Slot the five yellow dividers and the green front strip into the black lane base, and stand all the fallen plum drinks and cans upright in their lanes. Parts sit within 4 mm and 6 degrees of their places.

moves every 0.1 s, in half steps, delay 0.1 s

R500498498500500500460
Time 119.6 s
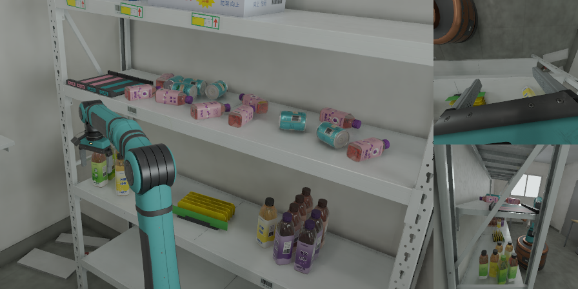C524 R394689616500600500408500538110

R508506500500502498460
R524518502501504494460
R546532506503506488460
R565546511504508482460
R588558518505510477474
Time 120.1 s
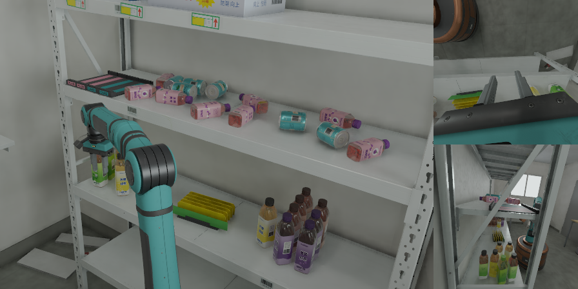C524 R399693617504600501409503541028

R614566522507512471500
R632566524510512467500
R643564521512510464500
R643560519513510462500
R640558516513508462500
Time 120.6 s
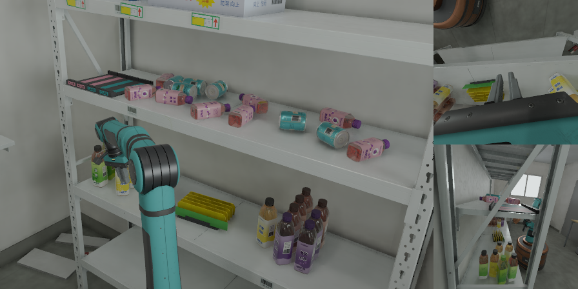C524 R424707622525597505415520548013

R628550513512506466500
R613542508511504470500
R590530502508502475500
R566522499506502481500
R543512500503500486500
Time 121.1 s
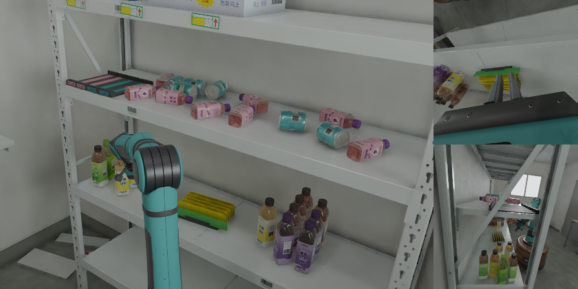C524 R447717625546588510423534554013

R523506499502500492500
R509500498
hold
hold
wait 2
R501496496
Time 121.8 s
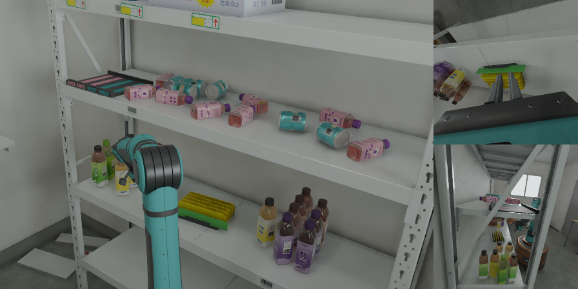C524 R451719625550586511424537554013

R501494496
hold
hold
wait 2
B499505500
B498512500
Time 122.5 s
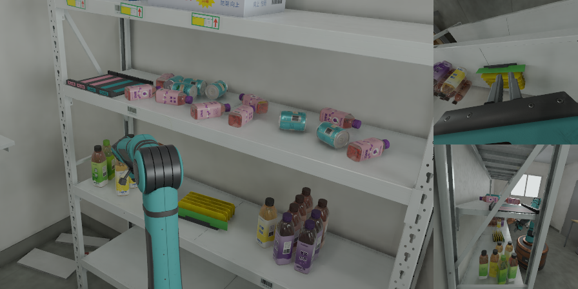C524 R451718625550586511424537554013

B497520500
R500498498 B496528500
B495536501
B494543501
B493549501
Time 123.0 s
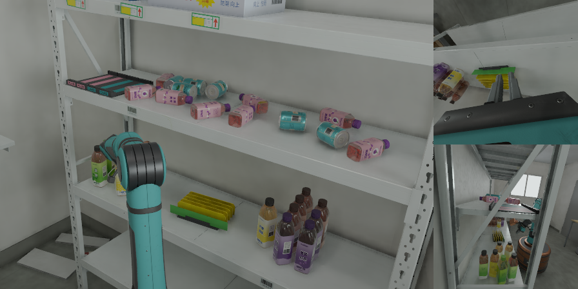C524 R437718628550586511424537554013

B493554500
B492559501
B491564501
B490567501
B490569501
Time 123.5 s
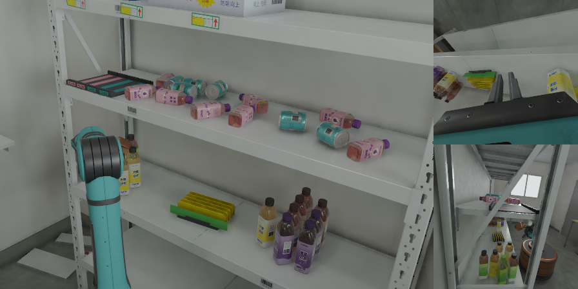C524 R406718636550586511424537554013

B490571501
B490571501
B490571501
B490569501
B491567501
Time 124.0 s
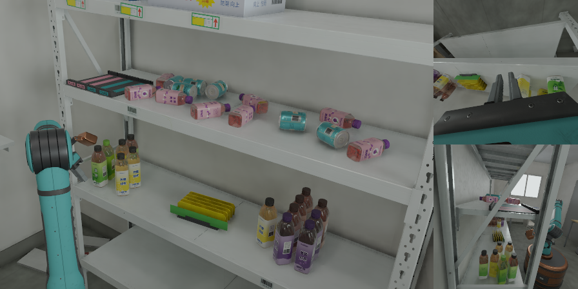C524 R368718645550586512424537554013

B491564501
B492560501
B492555500
B493549500
B494542501
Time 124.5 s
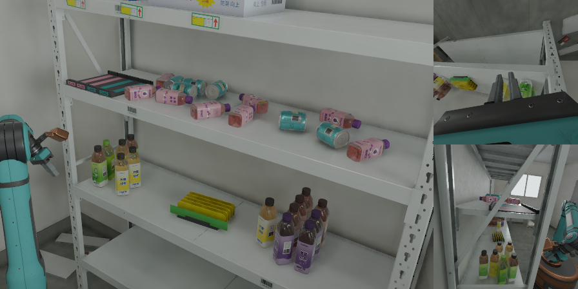C524 R336718653550586512424537553013

B495535501
B496528500
B497521500
B498513500
hold
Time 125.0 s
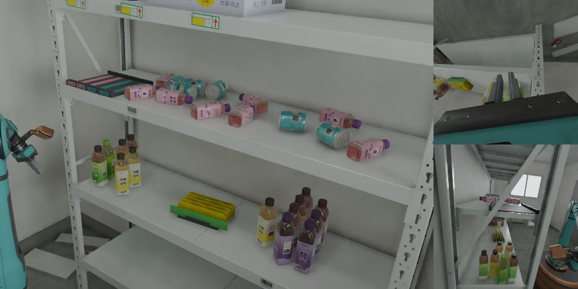C524 R320718657550586512424537553013

hold
R504498499
R518498500502502500500
R542498504504506501500
R575496505508508502500
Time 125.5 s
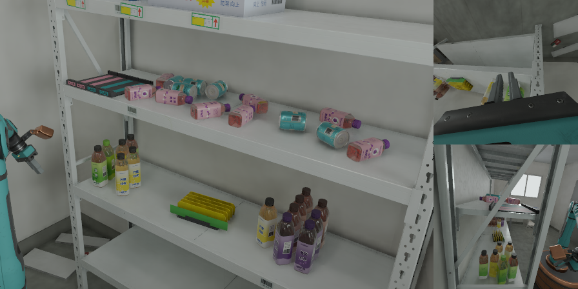C524 R321718658550586512424536554013

R603496505509512504500
R630498505512514503500
R651498504514518503500
R664498499514518503500
R668496492516520502500
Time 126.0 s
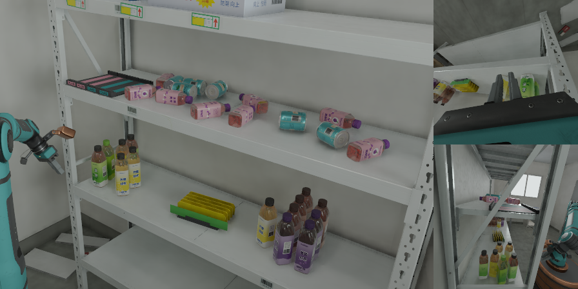C524 R346718659549586513429530564013

R668494483516518502500
R668494475516518500500
R668494465516518500500
R667494454517520498500
R666496446517520498500
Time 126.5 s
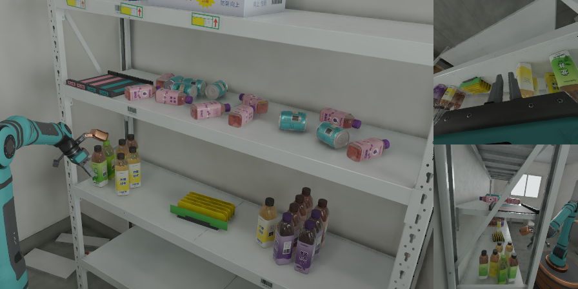C524 R381718656549586516438521576013

R668498440515520495500
R664496429515518495500
R658492420515518495500
R650486409516518493500
R645482404516518493500
